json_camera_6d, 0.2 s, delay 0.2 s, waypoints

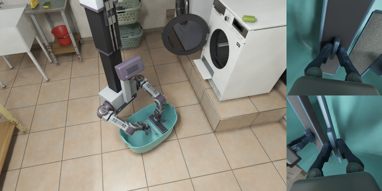R 48 334 1962, 49 26 84, -64 76 14, 9. L 154 282 2021, 4 64 76, -80 48 -36, 9. Base. Camera 1868, -5 -64 -76
{"right": {"position": [0.048, 0.334, 1.962], "rotation": [0.597, 0.601, -0.532, -0.638, 0.757, 0.139], "gripper": 0.009}, "left": {"position": [0.154, 0.282, 2.021], "rotation": [0.598, 0.597, -0.535, -0.800, 0.480, -0.359], "gripper": 0.009}, "base": [0.000, 0.000, 0.000]}

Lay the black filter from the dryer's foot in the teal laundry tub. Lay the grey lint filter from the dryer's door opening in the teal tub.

{"right": {"position": [0.041, 0.391, 2.016], "rotation": [0.601, 0.592, -0.537, -0.616, 0.771, 0.161], "gripper": 0.000}, "left": {"position": [0.158, 0.331, 2.078], "rotation": [0.601, 0.589, -0.540, -0.798, 0.486, -0.357], "gripper": 0.000}, "base": [0.000, 0.000, 0.000]}
